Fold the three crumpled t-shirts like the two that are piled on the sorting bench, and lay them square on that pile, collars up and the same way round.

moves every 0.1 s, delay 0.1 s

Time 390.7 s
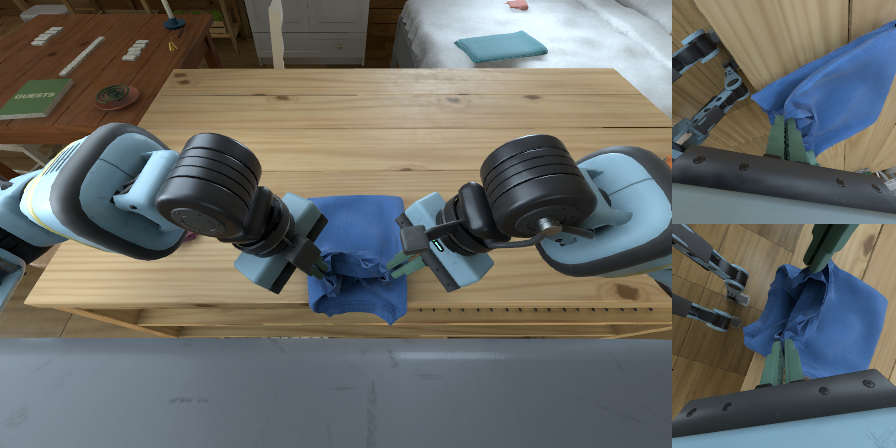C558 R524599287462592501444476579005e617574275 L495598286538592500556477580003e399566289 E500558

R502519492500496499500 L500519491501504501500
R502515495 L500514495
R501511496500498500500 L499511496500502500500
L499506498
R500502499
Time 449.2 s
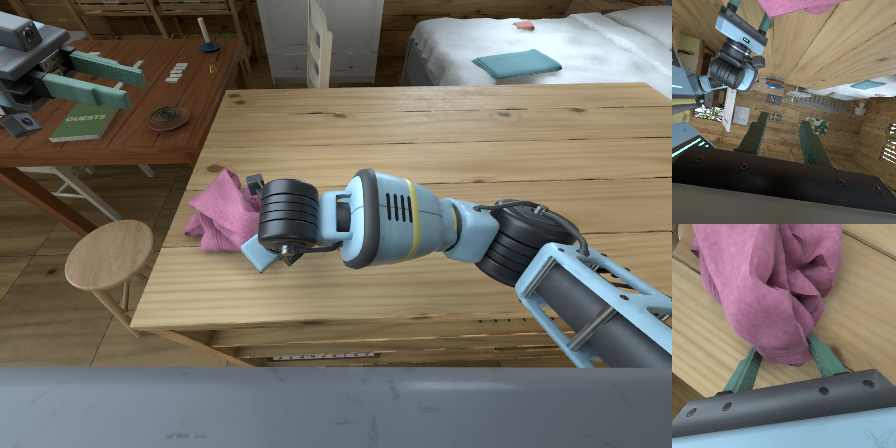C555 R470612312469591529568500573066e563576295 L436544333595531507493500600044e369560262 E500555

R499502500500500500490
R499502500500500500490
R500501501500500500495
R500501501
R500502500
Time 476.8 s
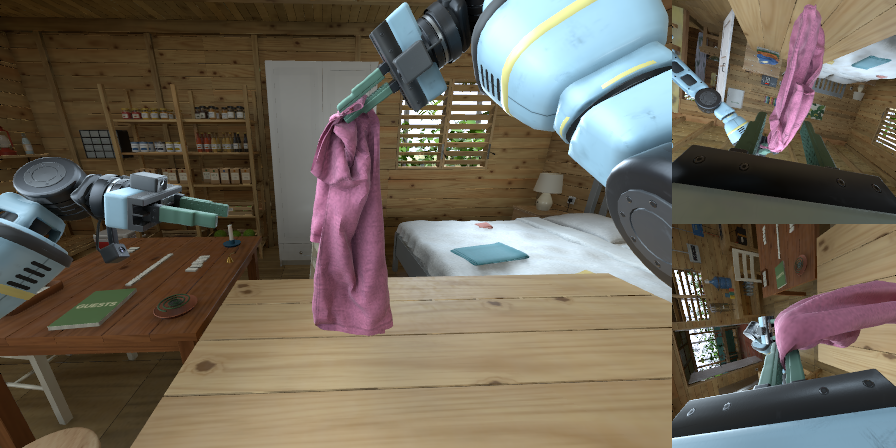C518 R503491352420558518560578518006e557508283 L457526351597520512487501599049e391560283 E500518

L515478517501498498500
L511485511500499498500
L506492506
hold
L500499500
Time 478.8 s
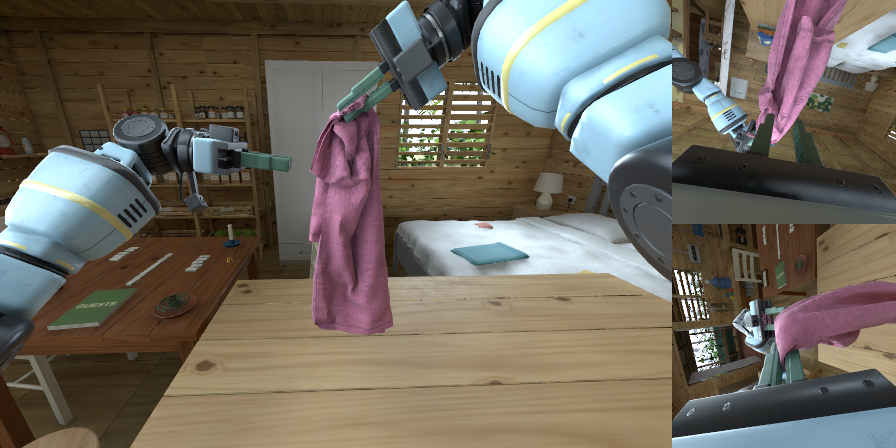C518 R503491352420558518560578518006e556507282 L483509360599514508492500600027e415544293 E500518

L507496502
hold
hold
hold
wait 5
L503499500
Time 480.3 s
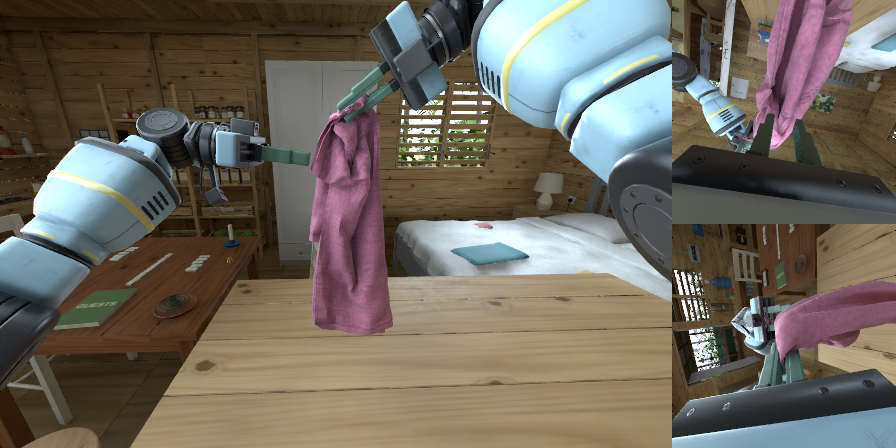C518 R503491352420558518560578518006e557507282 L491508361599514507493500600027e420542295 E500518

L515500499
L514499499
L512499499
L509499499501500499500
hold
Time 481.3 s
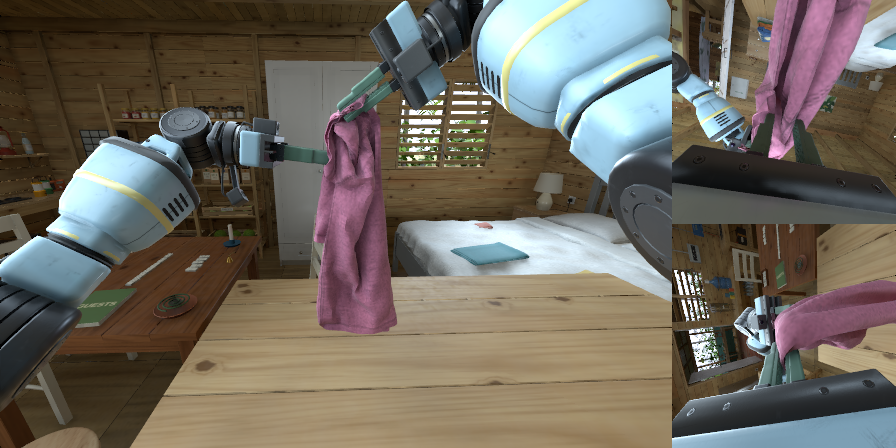C518 R503491352420558518560578518006e557507282 L498507360599513507493500600027e424543295 E500518

L500500500500500500490
L500500500500500500491
L500500500500500500491
L500500500500500500495
hold
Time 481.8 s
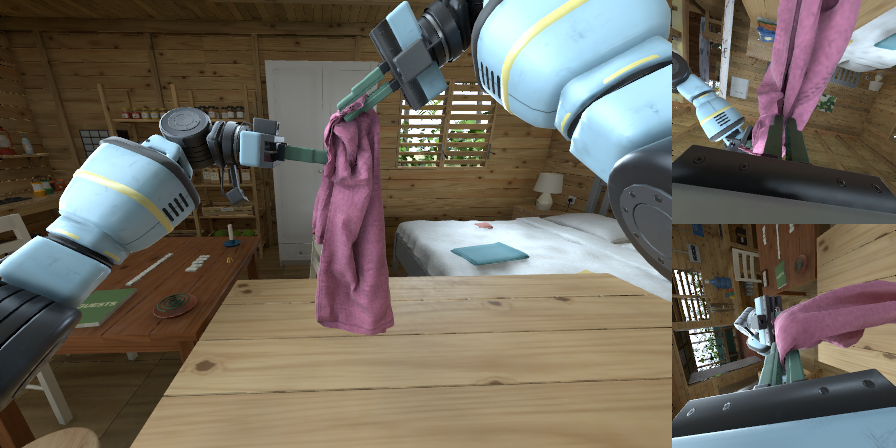C518 R503491352420558518560578518006e557507282 L498507360599513507493500600004e424543295 E500518

hold
hold
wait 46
L496499499500499502500
L492498497500499504500e491492497
R500501499 L486496494499498507500
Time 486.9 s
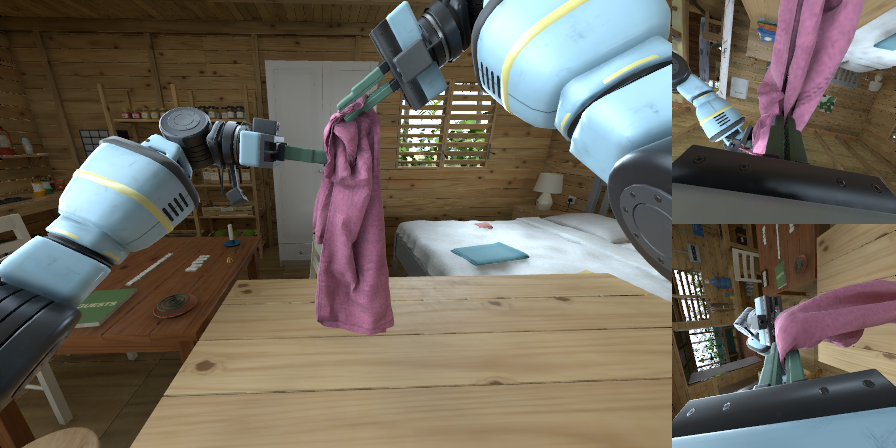C518 R503491352420558518560578518006e557507282 L497507360598515508492500600004e422541295 E500518

R501502499 L482495492499498509500
R502503498 L482493490499498510500
R502502496501499500500 L484492488499497511500
R501502495504497500500 L487491488498496512500
R501501495507495499500 L490490488498496511500
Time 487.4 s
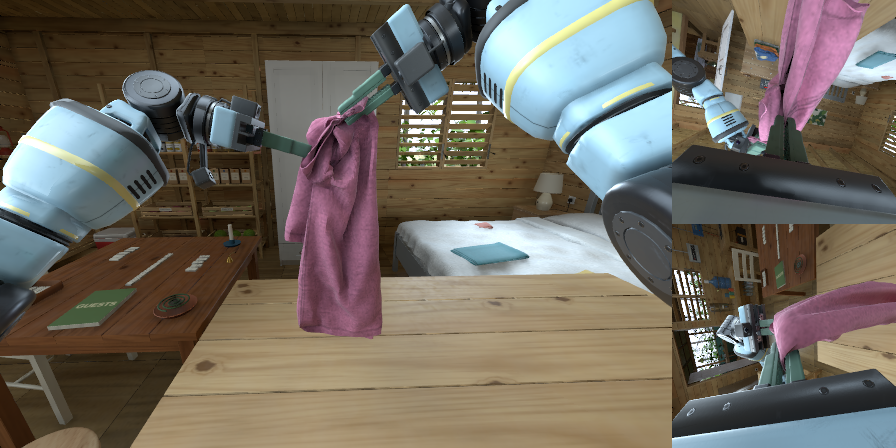C518 R503492351420558518561577519006e562514287 L489504355594532512487500599004e416533291 E500518

R502502495509494498500 L492489487498495511500
R502503494509493498500 L492489486498495511500
R502503493509493498500 L493489485498495510500
R502502493509493498500 L495490486499495509500
R502502494507495498500 L497490489499497507500
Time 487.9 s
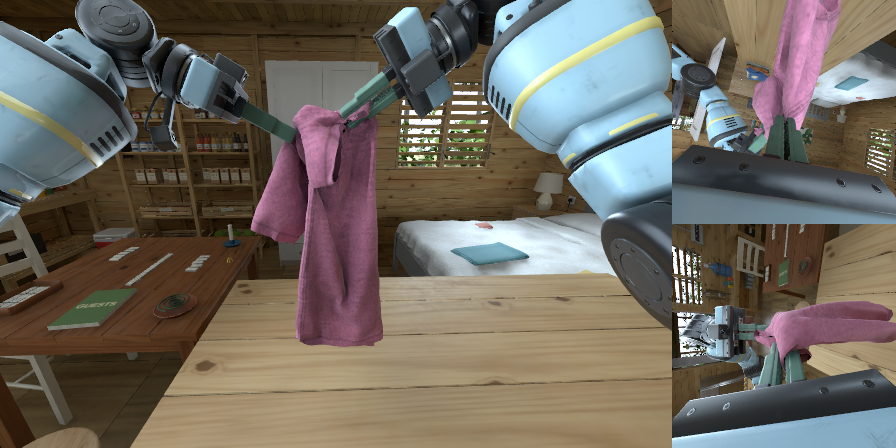C518 R504494348420557519560571538006e567520290 L485498348584550519478500598004e414523287 E500518

R502501495505496499500 L498492492499498505500
L499496496
R501500499 L499499499
hold
L500499500500500500500
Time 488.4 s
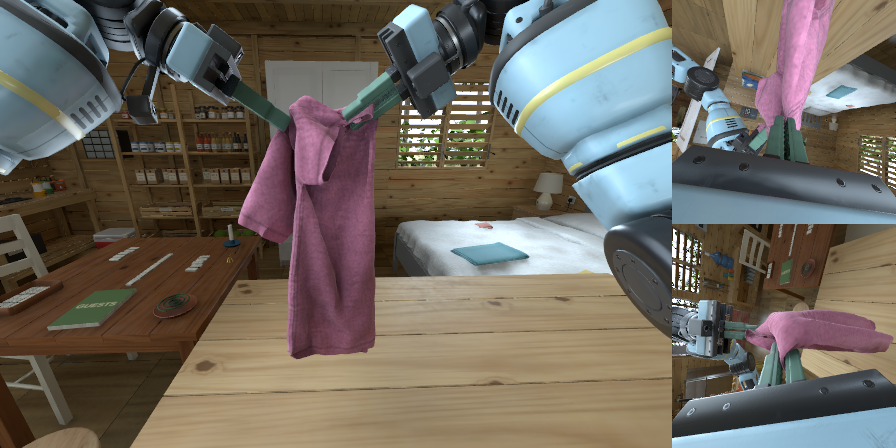C518 R504494346420557518558567545006e569522291 L484496345580556521475500597004e414520286 E500518

hold
hold
hold
hold
hold
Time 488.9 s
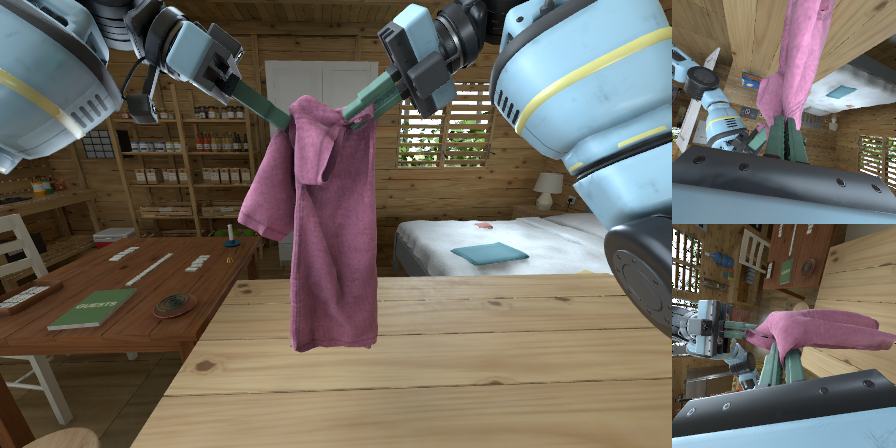C518 R504494346420557518558567545006e569522291 L484495345580556521475500597004e415520286 E500518

hold
hold
hold
hold
hold
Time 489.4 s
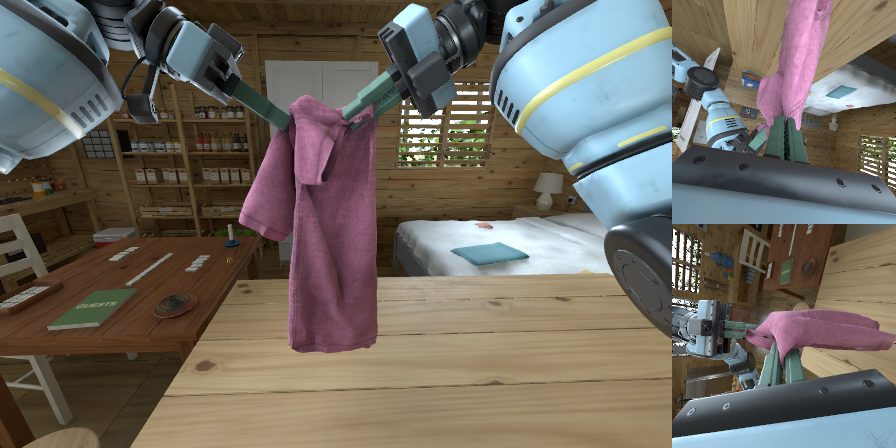C518 R504494346420557518558567545006e569522291 L484495345580556521475500597004e415520286 E500518

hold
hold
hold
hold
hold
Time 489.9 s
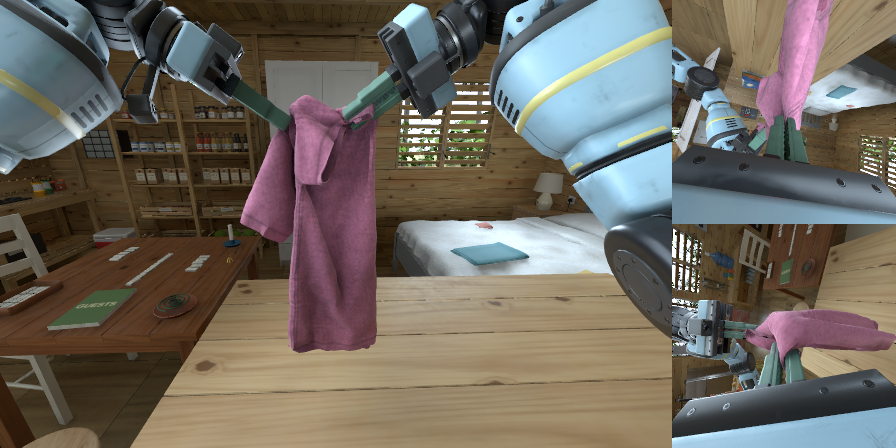C518 R504494346420557518558567545006e569522291 L484495345580556521475500597004e415520286 E500518

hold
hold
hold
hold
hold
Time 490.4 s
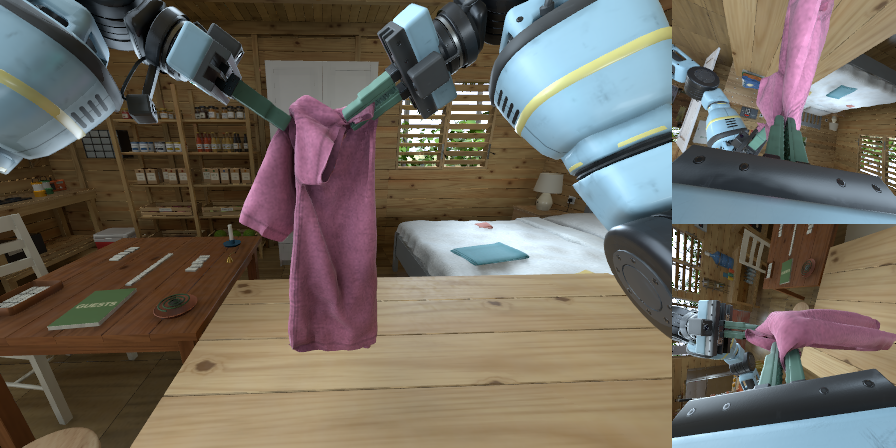C518 R504494346420557518558567545006e569522291 L484495345580556521475500597004e415520286 E500518

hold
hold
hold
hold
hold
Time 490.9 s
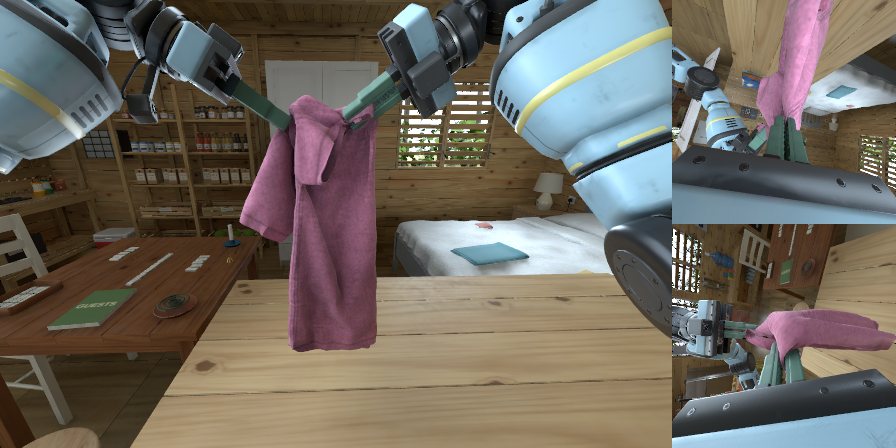C518 R504494346420557518558567545006e569522291 L484495345580556521475500597004e415520286 E500518

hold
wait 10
R498502500
R496504500
R495506501
R494506500
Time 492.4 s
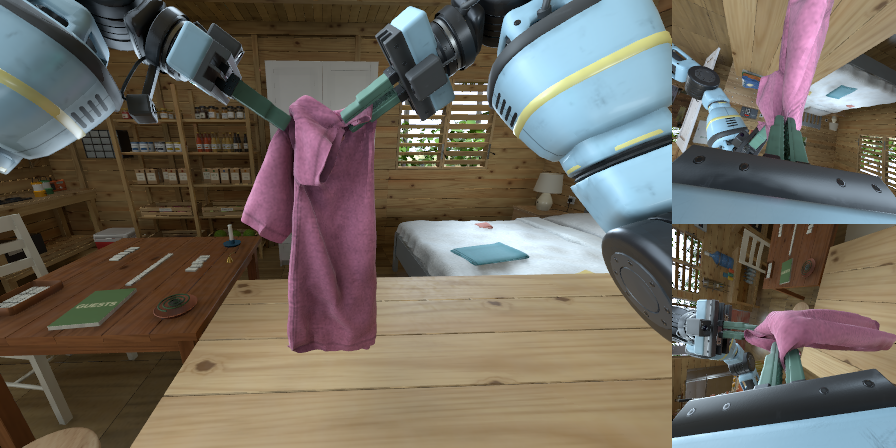C518 R503495346420557518558567545006e569523291 L484495345580556521475500597004e415520286 E500518

R494506500
R495505500
R497502500
hold
hold
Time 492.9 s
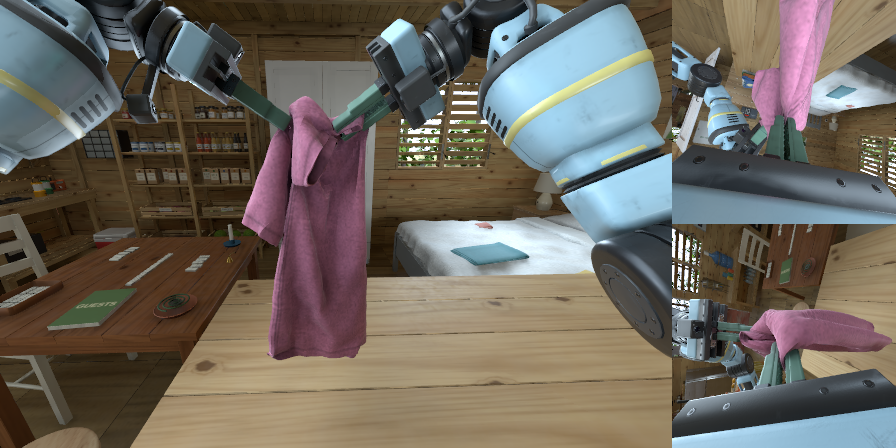C518 R501497346420557518558567545006e568525292 L484495345580556521475500597004e415520286 E500518

hold
R500500500500500500530
hold
hold
hold
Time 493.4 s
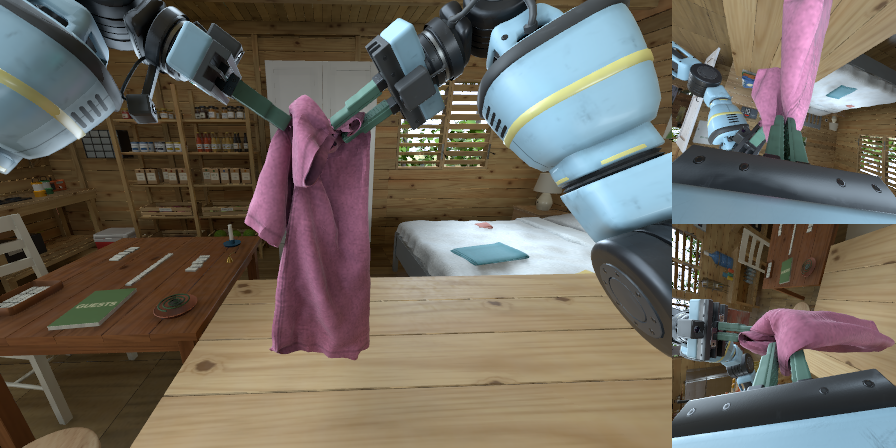C518 R501497346420557518559567545030e568525292 L484495345580556521475500597004e415520286 E500518

hold
hold
hold
R506495498
R513490496501500500508
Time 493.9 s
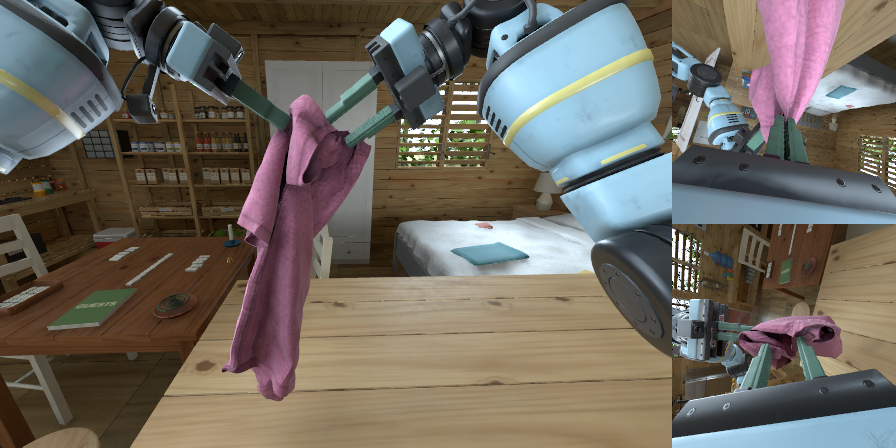C518 R501497346420557518559567545036e569524292 L484495345580556521475500597004e415520286 E500518

R523485495 L500500499
R529486494503498500507
R530495491507495500500
R529506489512493500500
R528517489515491500500
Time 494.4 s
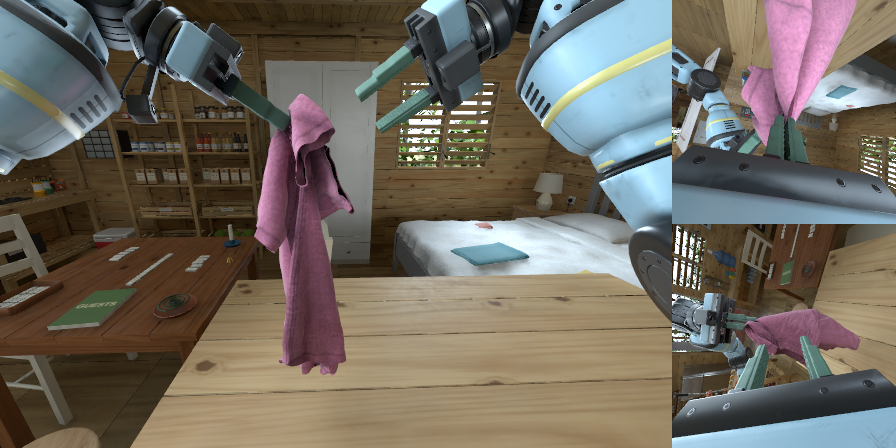C518 R514492342419556519556563553045e579526291 L484495345580556521475500597004e414520286 E500518

R526523488515490500500
R522527488515491500500
R518528489515491501506
R513528491515490501500
R508528493515490500500
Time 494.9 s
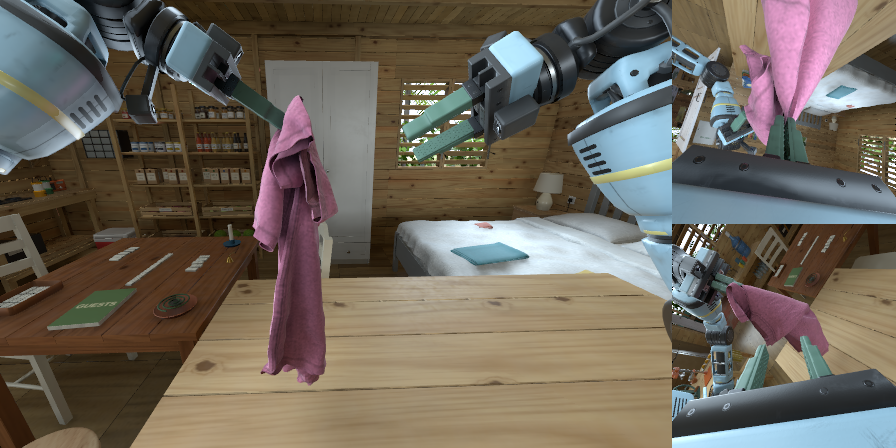C518 R526505336415549521545545577051e594547292 L484495345580556521475500597004e414520286 E500518

R503527497515492501497
R500526500515493502500
R497527502515493503500
R496528504516493503500
R494529505516493503500e498536495
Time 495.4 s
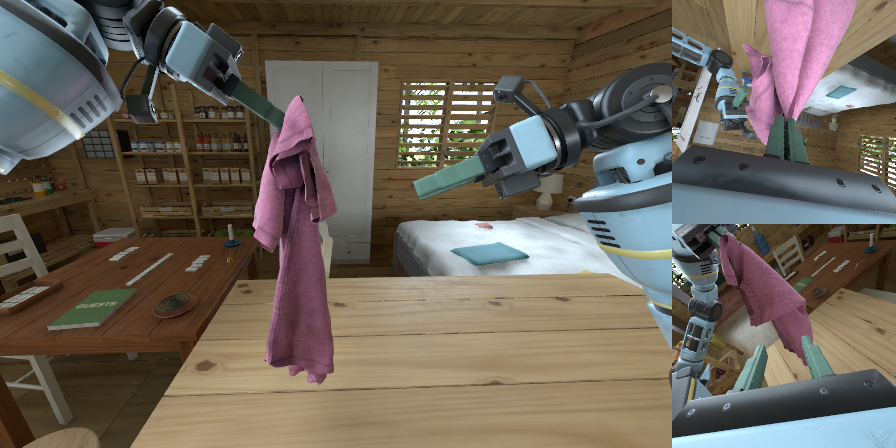C518 R527520336411540522532521592048e598566289 L484495345580556521475500597004e414520286 E500518

R492527504515494503500
R491523504512495502500
R492518504509496501500
R495509502505498501500
hold
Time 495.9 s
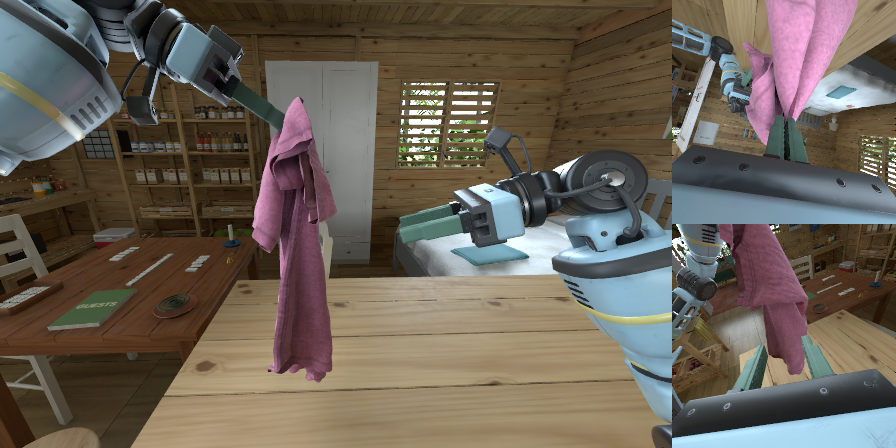C518 R523532338408532521523500597048e597578287 L484496345580556521475500597004e414520286 E500518

R500500500
hold
hold
hold
hold
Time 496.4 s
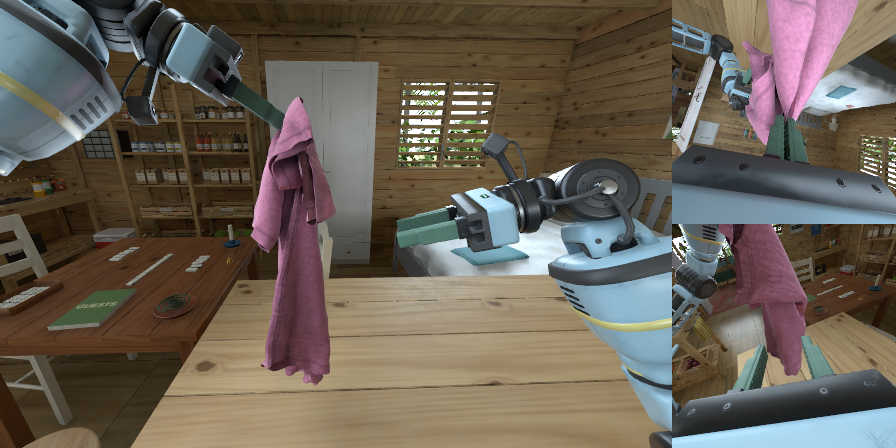C518 R523533338407531521523500597048e597578287 L484496345580556521475500597004e414520286 E500518

hold
hold
hold
hold
hold
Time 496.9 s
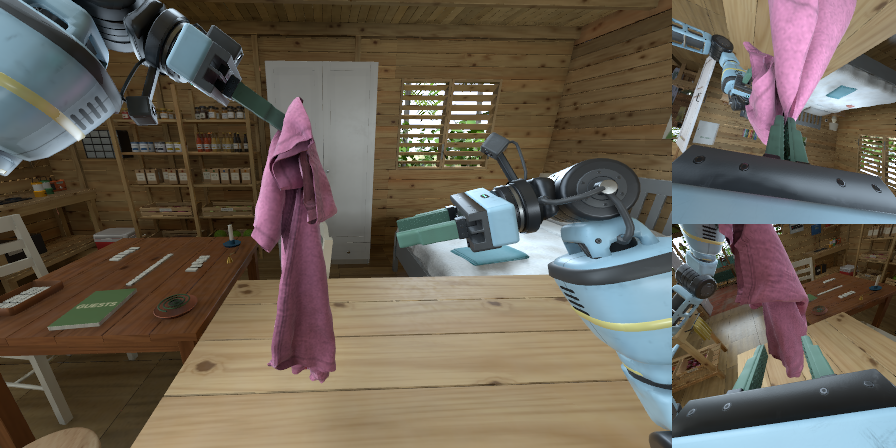C518 R523533338407531521523500597048e597578287 L484496345580556521475500597004e414520286 E500518

hold
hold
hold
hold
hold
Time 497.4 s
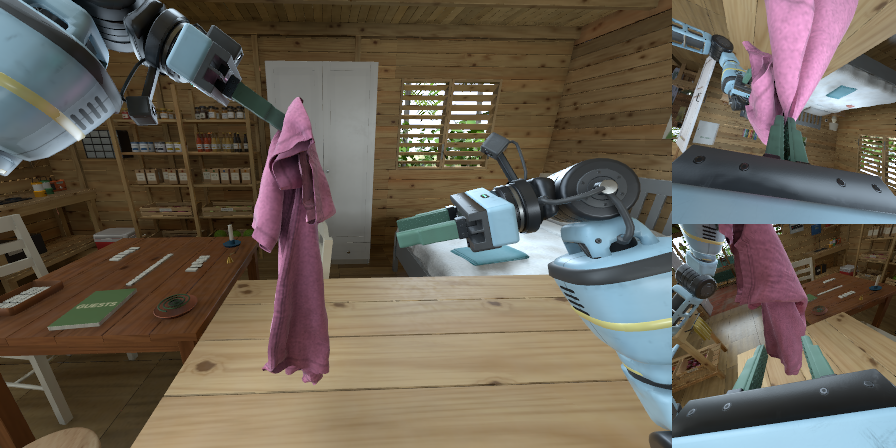C518 R523533338407531521523500597048e597578287 L484496345580556521475500597004e414520286 E500518

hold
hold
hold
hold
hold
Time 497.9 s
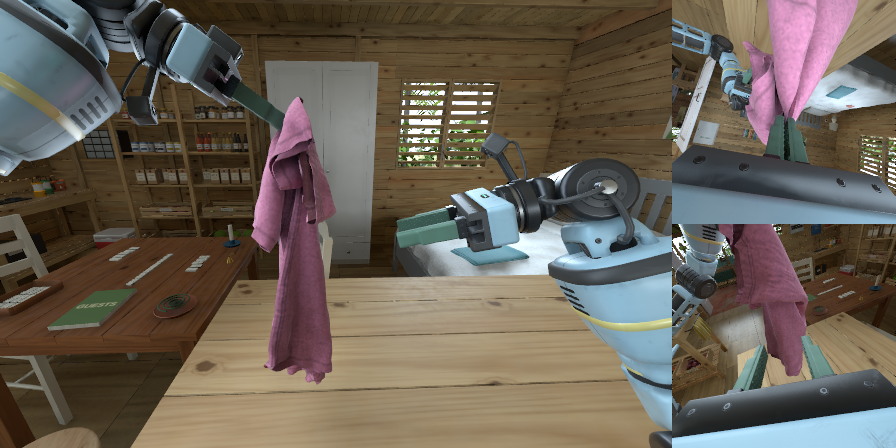C518 R523533338407531521523500597048e597578287 L484496345580556521475500597004e414520286 E500518

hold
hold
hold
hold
R498493500
R496484500500499500503
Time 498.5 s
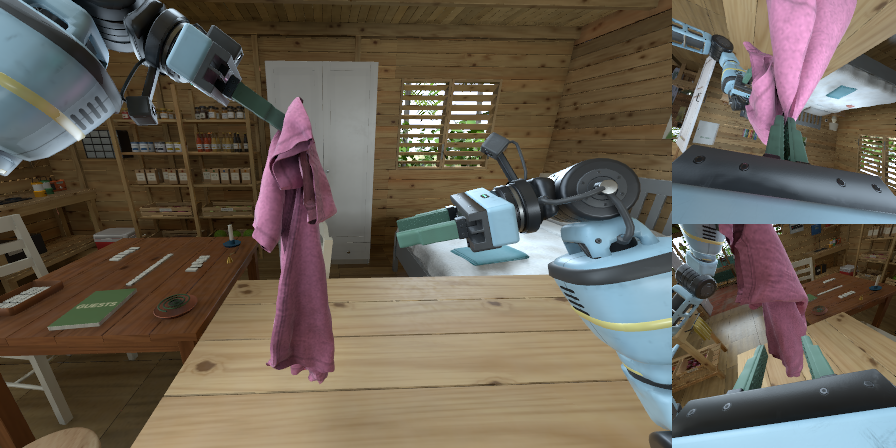C518 R523532338407531521523500597048e596577288 L484496345580556521475500597004e414521286 E500518

R491474500
R487467500500499500495
R485463501500499500500
R485463501500498500500
R484463501
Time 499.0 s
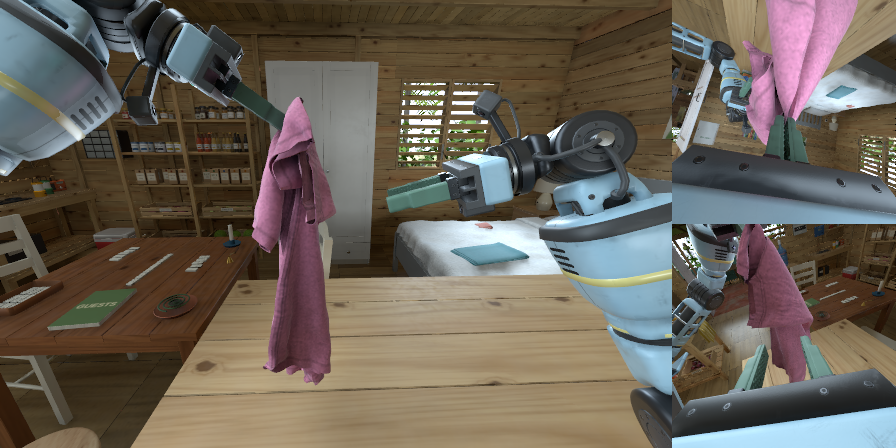C518 R517516339407531519520500598046e590562293 L484496345580556521475500597004e414520286 E500518

R482463501
R478463502
R476465502500500500503e475467504
R476467501
R477469501501500501497
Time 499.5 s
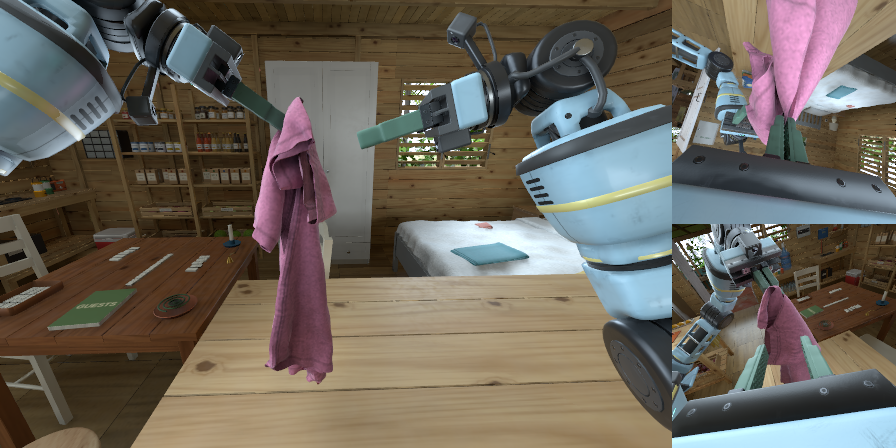C518 R506497339407532518519500598049e578544296 L484496345580556521475500597004e414521286 E500518

R481477501
R486484502
R493492502
hold
hold
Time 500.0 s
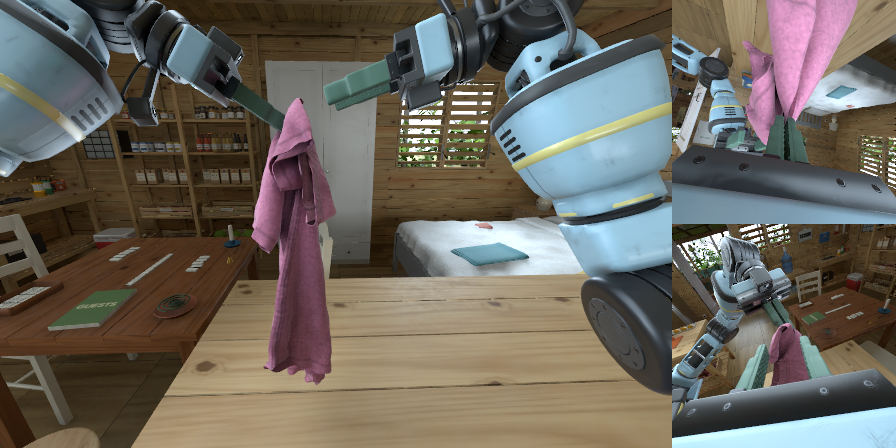C518 R498488340407531518519500598044e572536295 L484496345580556521475500597004e414521286 E500518

hold
hold
hold
hold
hold
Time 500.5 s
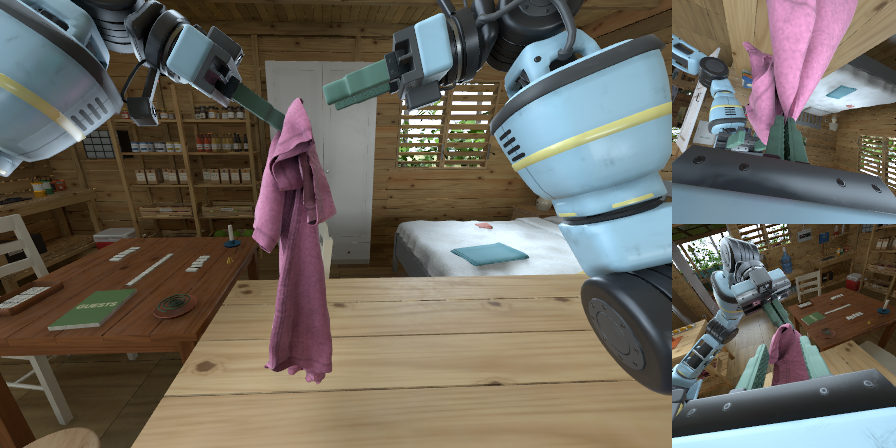C518 R499488340407531518519500598044e572536295 L484496345580556521475500597004e414521286 E500518

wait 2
R496501501500502500500
R491503502500503500504
R485504504500505500500
R481504505500506500500
R478504505500507500500
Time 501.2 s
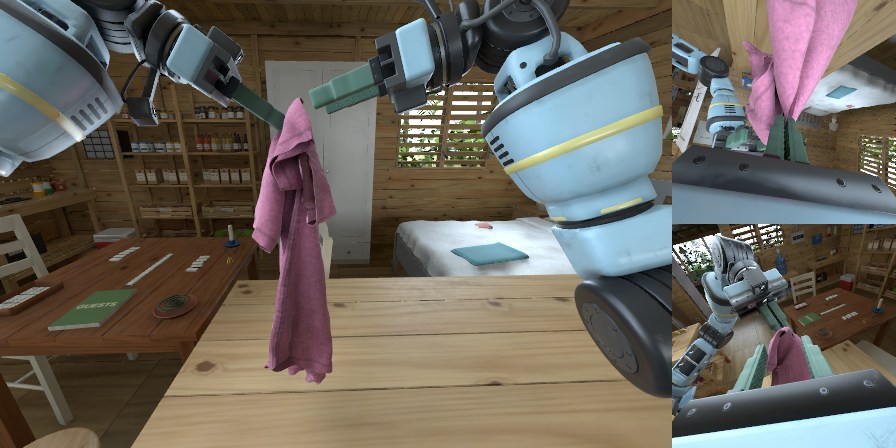C518 R493490342408531524526500597048e571537296 L484496345580556521475500597004e414521286 E500518

R478503505500507500500
R483503504500505500500
R489502503500504500500
R494502502500502500503
hold
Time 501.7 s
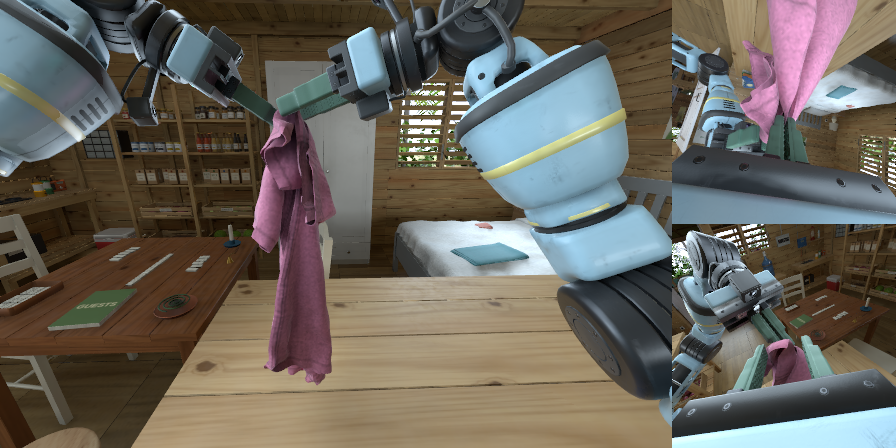C518 R485491344411531532534500594051e567537296 L484496345580556521475500597004e414521286 E500518

R500500500500500500495
hold
hold
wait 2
R500500500500500500460
R500500500500500500460
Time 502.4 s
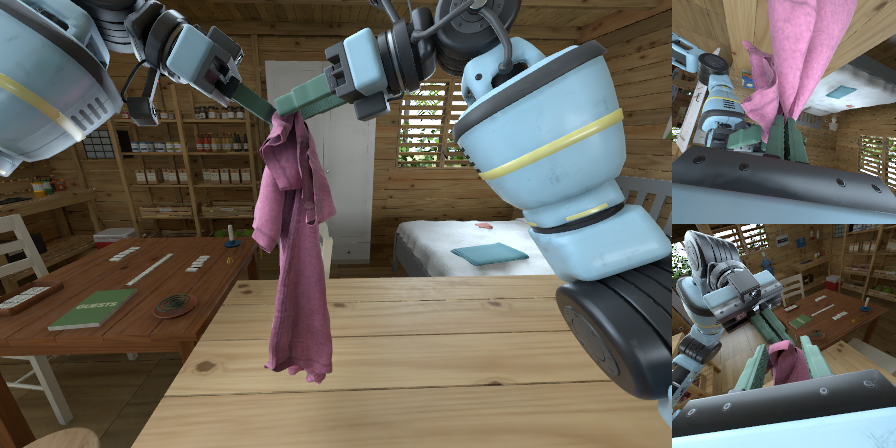C518 R485491344411531532534500594039e567537296 L484496345580556521475500597004e414521286 E500518

R500500500500500500490
R500500500500500500490
R499500500500500500490
R499500500500500500491
R499500500500500500493
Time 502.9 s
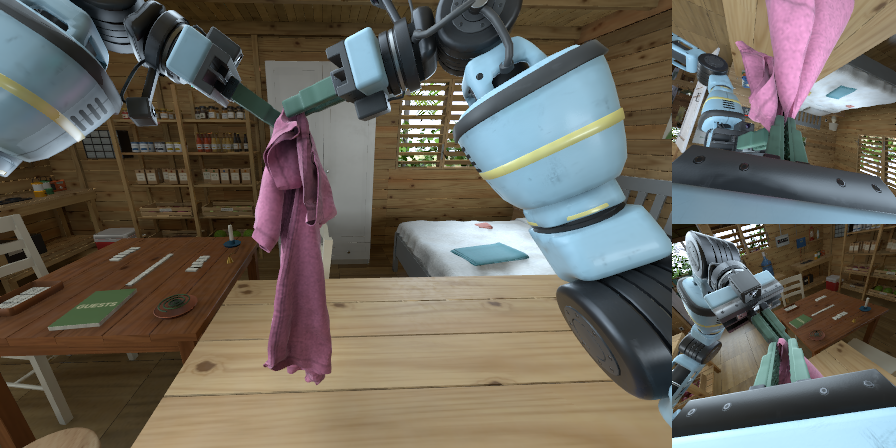C518 R485491344411531532534500594014e567537296 L484496345580556521475500597003e414521286 E500518

R499500500500500500493
R499500500500500500493
hold
R498501499
hold
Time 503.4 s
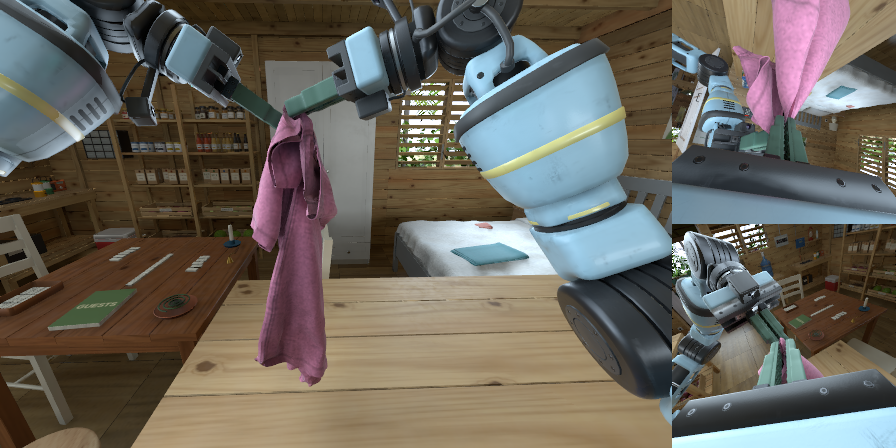C518 R485491344411531533534500594008e567537296 L483496345580556520475500597004e414521286 E500518

hold
hold
hold
hold
hold
